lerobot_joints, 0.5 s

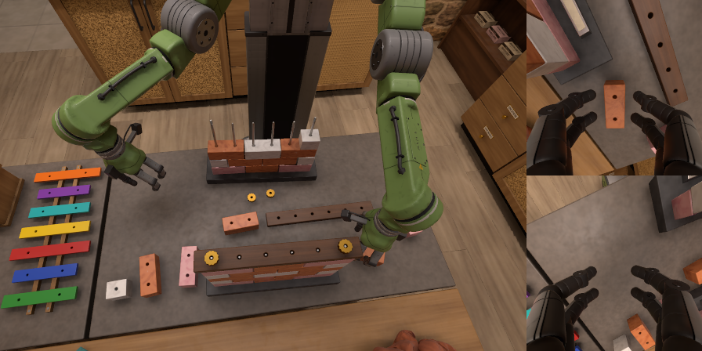R joints 40 -19 68 41 46 -118 -71, 386 -418 108, -2 14 -99, 32 94 13, 48, tips 18 -32 147, 18 32 146, -18 33 147, -18 -32 147. L joints -6 14 39 31 31 -100 12, 579 142 82, 1 -1 -100, -91 42 -1, 52, tips 18 34 147, 18 -34 147, -18 -34 147, -18 34 147. Torso joints 831. Base. Camera 752 -138 782, -48 5 -88, 5 100 2
{"right_j1.pos": 39.8, "right_j2.pos": -19.0, "right_j3.pos": 67.8, "right_j4.pos": 41.1, "right_j5.pos": 45.6, "right_j6.pos": -118.1, "right_j7.pos": -70.8, "right_grip.pos": 38, "right_thumb_x.pos": 18.2, "right_thumb_y.pos": -32.3, "right_thumb_z.pos": 146.9, "right_index_x.pos": 18.4, "right_index_y.pos": 31.8, "right_index_z.pos": 146.1, "right_middle_x.pos": -18.4, "right_middle_y.pos": 32.8, "right_middle_z.pos": 146.9, "right_ring_x.pos": -18.4, "right_ring_y.pos": -32.2, "right_ring_z.pos": 147.0, "left_j1.pos": -6.2, "left_j2.pos": 14.1, "left_j3.pos": 39.3, "left_j4.pos": 30.5, "left_j5.pos": 31.3, "left_j6.pos": -100.2, "left_j7.pos": 12.5, "left_grip.pos": 41, "left_thumb_x.pos": 18.4, "left_thumb_y.pos": 34.0, "left_thumb_z.pos": 146.8, "left_index_x.pos": 18.4, "left_index_y.pos": -34.0, "left_index_z.pos": 147.0, "left_middle_x.pos": -18.4, "left_middle_y.pos": -33.8, "left_middle_z.pos": 146.7, "left_ring_x.pos": -18.4, "left_ring_y.pos": 33.5, "left_ring_z.pos": 146.6, "t1.pos": 831.3, "forward.pos": 0.0, "left.pos": 0.0, "turn_left.pos": 0.0}

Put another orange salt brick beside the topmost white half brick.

{"right_j1.pos": 39.8, "right_j2.pos": -18.9, "right_j3.pos": 67.8, "right_j4.pos": 41.1, "right_j5.pos": 45.6, "right_j6.pos": -118.1, "right_j7.pos": -70.8, "right_grip.pos": 38, "right_thumb_x.pos": 18.2, "right_thumb_y.pos": -32.2, "right_thumb_z.pos": 146.9, "right_index_x.pos": 18.4, "right_index_y.pos": 31.5, "right_index_z.pos": 146.1, "right_middle_x.pos": -18.4, "right_middle_y.pos": 32.7, "right_middle_z.pos": 147.0, "right_ring_x.pos": -18.4, "right_ring_y.pos": -31.9, "right_ring_z.pos": 146.5, "left_j1.pos": -6.3, "left_j2.pos": 16.4, "left_j3.pos": 36.7, "left_j4.pos": 28.6, "left_j5.pos": 30.2, "left_j6.pos": -98.2, "left_j7.pos": 14.2, "left_grip.pos": 42, "left_thumb_x.pos": 18.4, "left_thumb_y.pos": 34.2, "left_thumb_z.pos": 146.8, "left_index_x.pos": 18.4, "left_index_y.pos": -34.3, "left_index_z.pos": 147.1, "left_middle_x.pos": -18.4, "left_middle_y.pos": -34.1, "left_middle_z.pos": 146.7, "left_ring_x.pos": -18.4, "left_ring_y.pos": 33.8, "left_ring_z.pos": 146.7, "t1.pos": 831.3, "forward.pos": 0.0, "left.pos": 0.0, "turn_left.pos": 0.0}
